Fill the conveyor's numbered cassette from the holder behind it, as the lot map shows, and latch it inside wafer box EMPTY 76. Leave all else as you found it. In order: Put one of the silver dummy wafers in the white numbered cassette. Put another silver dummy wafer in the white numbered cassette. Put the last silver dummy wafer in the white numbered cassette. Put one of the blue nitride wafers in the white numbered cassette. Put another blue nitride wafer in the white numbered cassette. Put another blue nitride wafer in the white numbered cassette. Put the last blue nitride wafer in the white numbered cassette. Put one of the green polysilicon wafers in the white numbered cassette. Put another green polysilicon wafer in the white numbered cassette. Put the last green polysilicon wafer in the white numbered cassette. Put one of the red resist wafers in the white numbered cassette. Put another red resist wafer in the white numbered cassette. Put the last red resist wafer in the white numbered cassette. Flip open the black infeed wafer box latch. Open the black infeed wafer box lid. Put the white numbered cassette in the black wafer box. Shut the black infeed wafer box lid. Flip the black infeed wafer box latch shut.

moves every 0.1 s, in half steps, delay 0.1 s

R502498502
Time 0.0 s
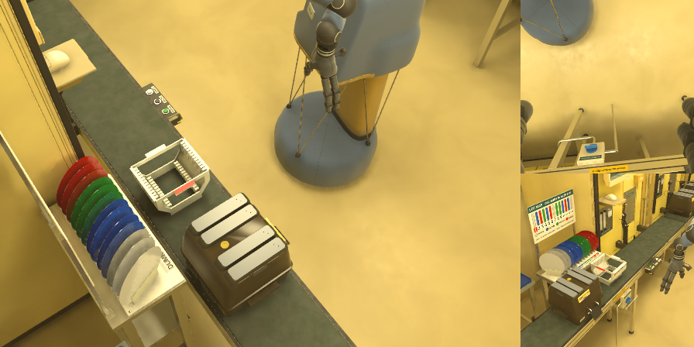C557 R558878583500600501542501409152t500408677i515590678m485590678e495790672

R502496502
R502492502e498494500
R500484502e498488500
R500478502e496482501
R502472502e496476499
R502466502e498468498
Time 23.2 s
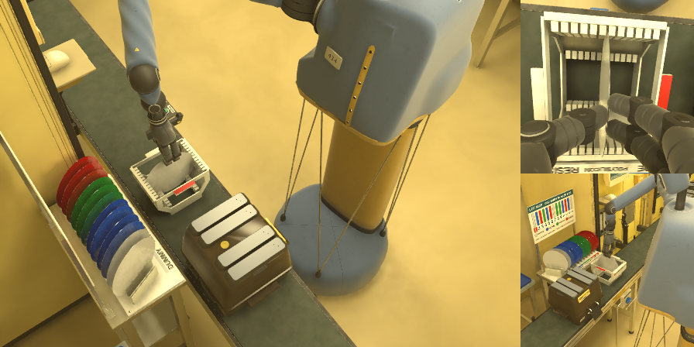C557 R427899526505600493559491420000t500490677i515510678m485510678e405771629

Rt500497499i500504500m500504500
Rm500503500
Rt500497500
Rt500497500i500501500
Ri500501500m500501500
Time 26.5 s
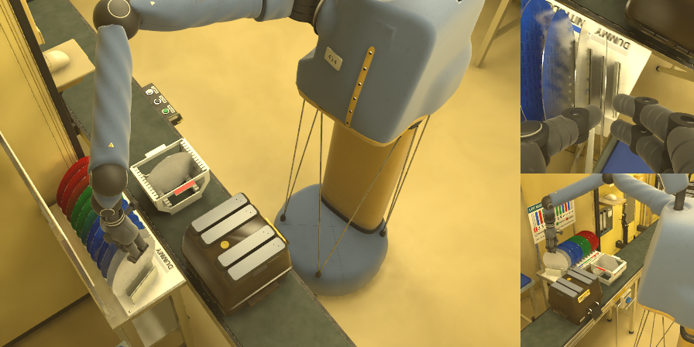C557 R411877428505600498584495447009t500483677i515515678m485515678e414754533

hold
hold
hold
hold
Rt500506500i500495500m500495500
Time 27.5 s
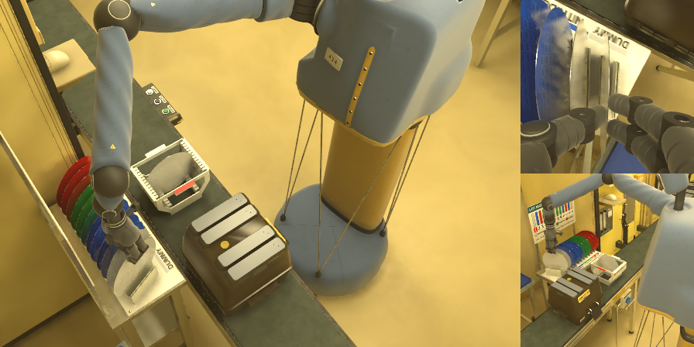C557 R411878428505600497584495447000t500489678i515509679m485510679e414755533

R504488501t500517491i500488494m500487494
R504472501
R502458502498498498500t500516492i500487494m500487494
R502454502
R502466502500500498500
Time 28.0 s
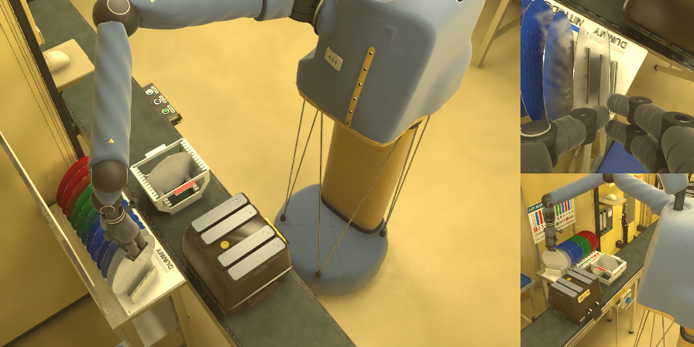C557 R411873428505600496585494447000t500491676i515509678m485509678e413753535

R504484499
hold
hold
hold
R504476501
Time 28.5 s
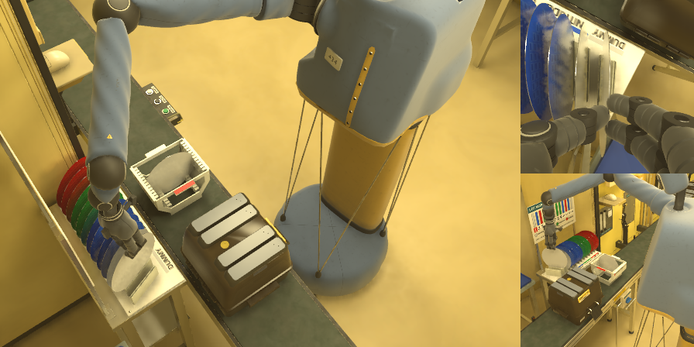C557 R411870428506600497585493447000t500491676i515509678m485509678e414751535

R509454505498502498500
R522430513498504498500e499468520
R538416524500506498500e499460531
R563408538500510498500e495458543
R580414554500514498500e493462554
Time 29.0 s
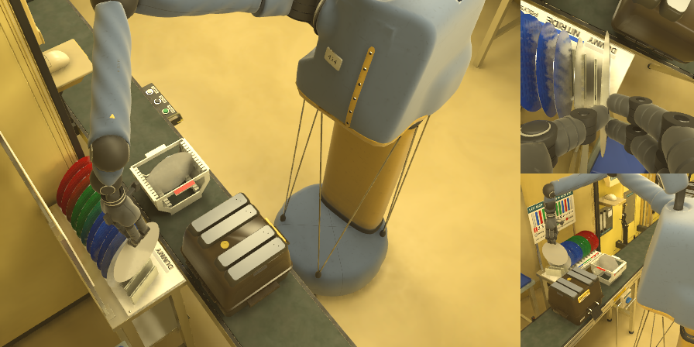C557 R417855431507600495583491444000t500491676i515509678m485509678e413744541

R584418567502516498500e492464562
R578428581502516498500e489472571
R561442600502516498500e485478585
R545458614502514498500
R526476625504514497500
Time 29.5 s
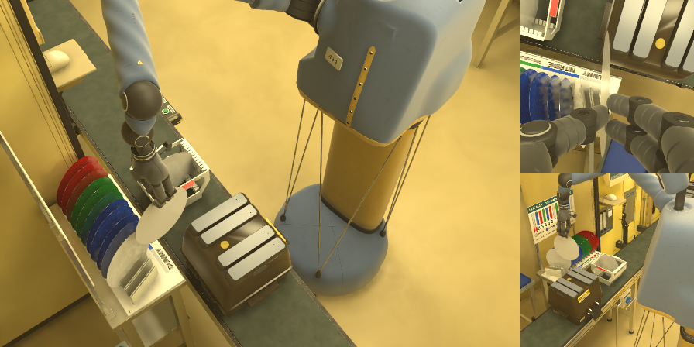C557 R435836453506600493574491433000t500491676i515509678m485509678e410734562

R515488631504514497500
R511492632504512497500e486514626
R512492634502512498500e495514629
R511494632502512498500e499522630
R509500628504512497500e504524625
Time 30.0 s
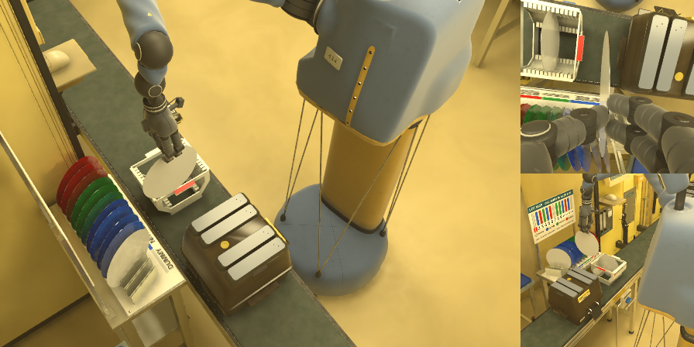C557 R438833488505600492565491424000t500491676i515509678m485509678e407735595

R507520608504510499500e511506608
R507542582504508499500e516490576
R506568550e505508542
R504586522502502500500e492534515
R501594506e486546498
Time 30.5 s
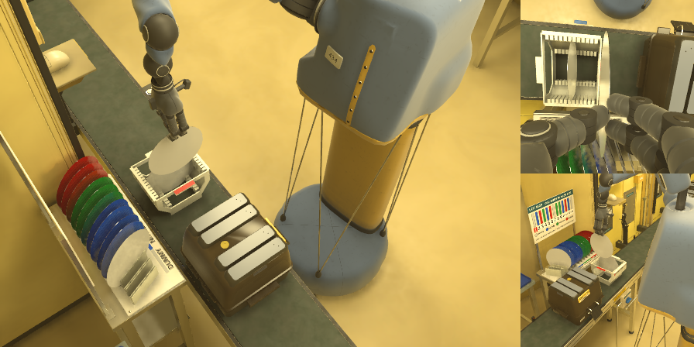C557 R440845510505600493560491420000t500491676i515509678m485509678e409737618

R503590504e485548494
R505570503
R505548503e490542502
R504524501e493532507
hold
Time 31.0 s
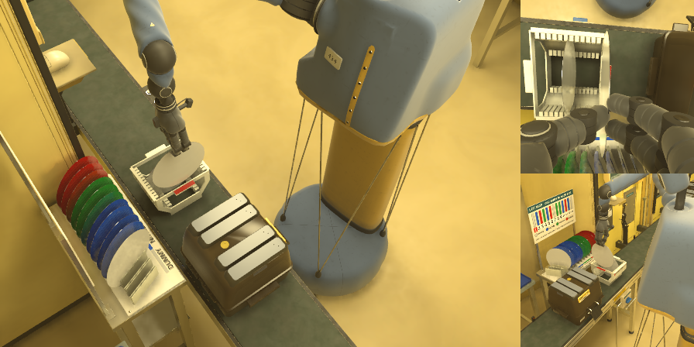C557 R439864511505600494559492420000t500491676i515509678m485509678e405747615

hold
hold
hold
R502500500
R502506500500502500500
R502516500
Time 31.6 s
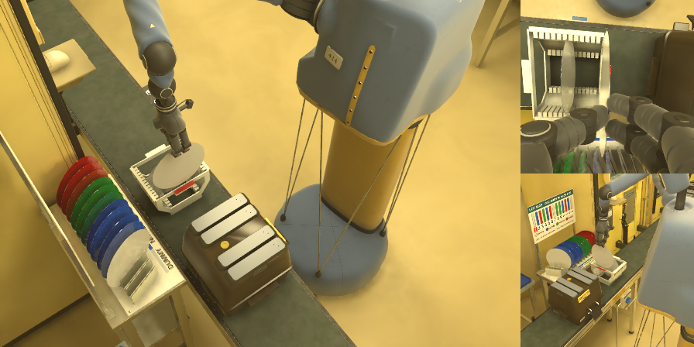C557 R439865511505600493559492420000t500491676i515509678m485509678e405749615

R502526500
R502540500
R502548500
R504550501
R504546499e495522495
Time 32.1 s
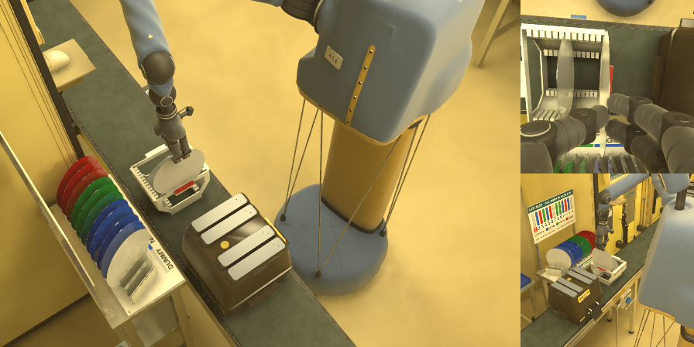C557 R439874511505600494559492419000t500491676i515509678m485509678e404754613

R504540499
R502530500
R504516501
hold
hold
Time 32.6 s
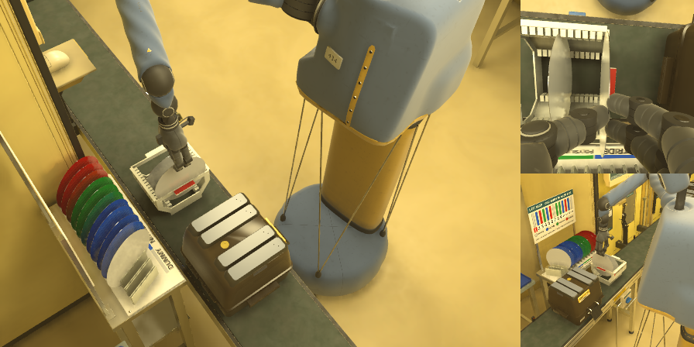C557 R439884511505600493559492419000t500491676i515509678m485509678e402758611

hold
hold
R502514500
R502532500
R502544500
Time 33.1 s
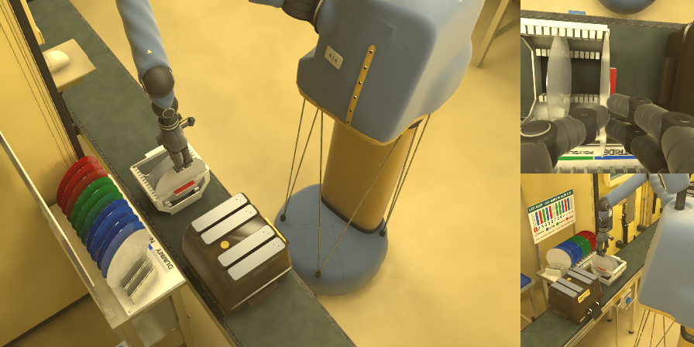C557 R439887511505600493559492419000t500491676i515509678m485509678e402759611

R502546500e498522486
R502542500e498522488
R504532499e497534505
R504520501e498540512
R503510504e500532512
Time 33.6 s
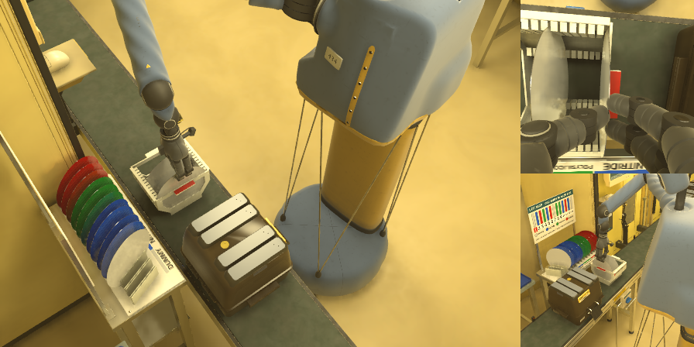C557 R439898510505600494559492419000t500491676i515509678m485509678e401765607

R502502502e501520508
hold
hold
hold
R504498499t500508496i500493497m500493497
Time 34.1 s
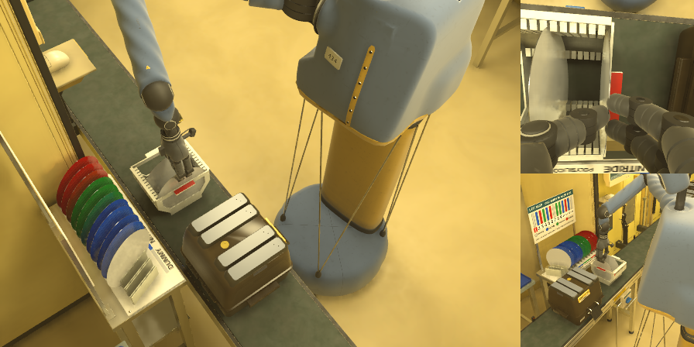C557 R439899511505600493559492419000t500491676i515509678m485509678e401769609

Rt500499500i500499500m500499500
Rt500499500i500502500m500502500
Rt500498500i500503500m500503500
Rt500497500i500504500m500504500
Rt500496500i500504500m500504500
Ri500502500m500502500
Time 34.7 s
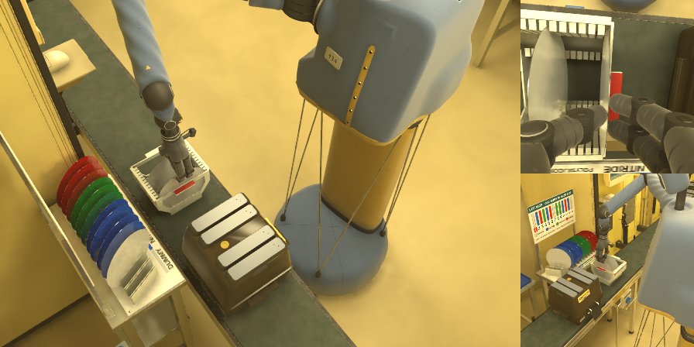C557 R439899511505600493559491419001t500488677i515512678m485512678e401769609

Rt500498500i500501500m500501500
Rt500498500i500501500m500501500
Rt500499500
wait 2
R502472500
R499446496
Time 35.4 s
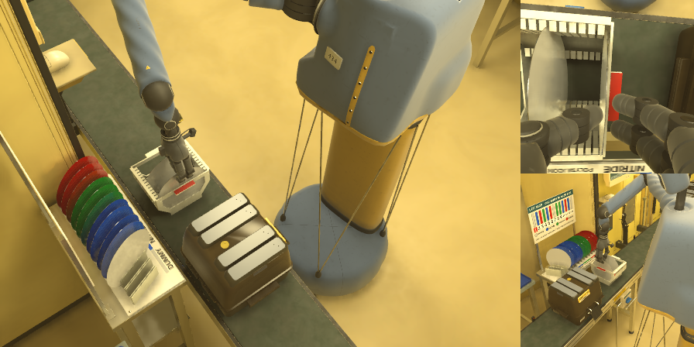C557 R439899511505600493559491419008t500484677i515515678m485515678e401769609

R492420473502498500500
R481406446502494500500e502450465
R466406412502490502500e500440439
R454416390502488502500e501448417
R450426376502486502500e502458402
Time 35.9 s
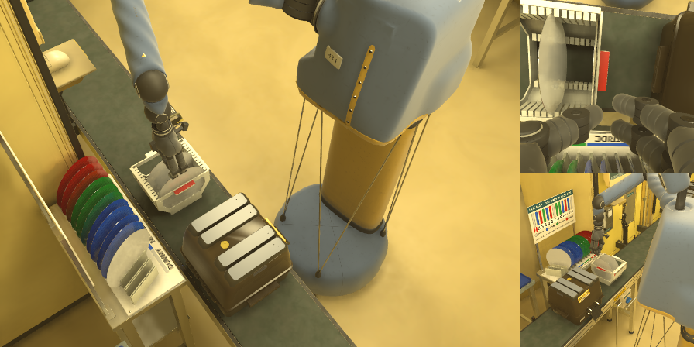C557 R434879500505600494562492422008t500484677i515515678m485515678e401758603

R447436375500484502500e508460397
R445454371500480502500e512466387
R442468368501478504500e515480378
R443486363501478504500e520492371
R444500365499478504500e525500368
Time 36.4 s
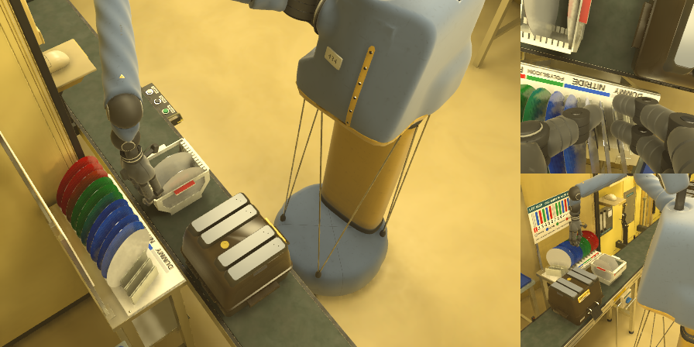C557 R418865466506600496574493433008t500484677i515515678m485515678e404748572

R448506377499480504500e529506378
R457510398499482504500e528514396
R474530437499488504500e518526426
R488548474e506532463
R497548494e498534486
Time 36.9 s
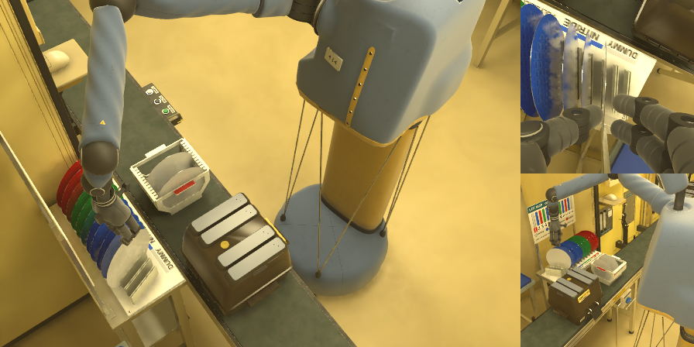C557 R406868436506600498584494446008t500484677i515515678m485515678e411749543

R504534499
R510522498
R513516496
hold
R506500499500498500500
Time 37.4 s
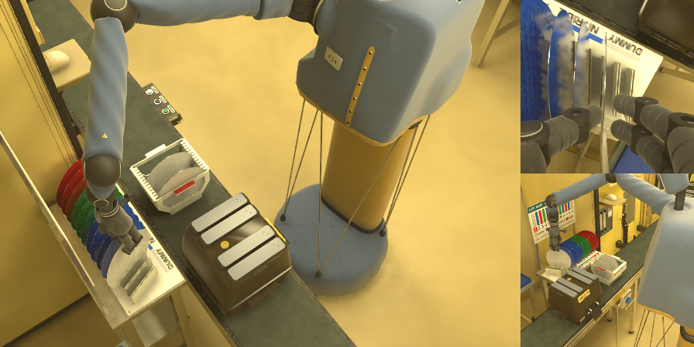C557 R406878435505600497584495447008t500484677i515515678m485515678e411754540

hold
hold
hold
hold
Rt500505500i500495500m500495500
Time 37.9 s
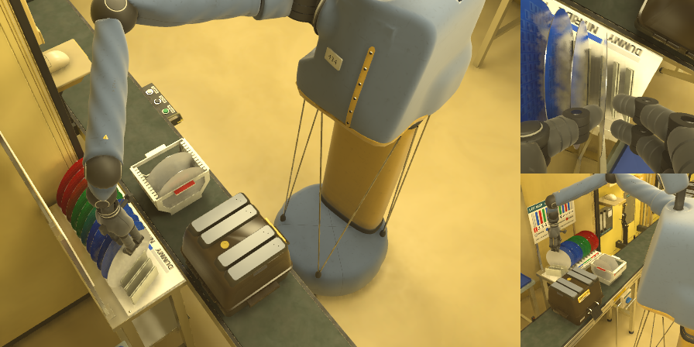C557 R406878435505600497585495447008t500484677i515515678m485515678e411755540

hold
Rt500505500m500495500
Rt500505500i500495500m500495500
Rt500504498i500497499m500497499
Rt500510495i500493497m500493497
